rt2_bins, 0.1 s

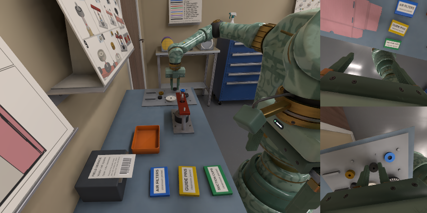R 452 -412 38, 0 0 -100, -100 1 0, 25. L 346 272 188, 0 0 -100, 0 -100 0, 110. Base. Camera 531 438 434, 2 -85 -53, -100 1 -4

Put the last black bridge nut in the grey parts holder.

0 128 128 125 128 128 128 220 128 128 128 128 128 128 0 128 128 128
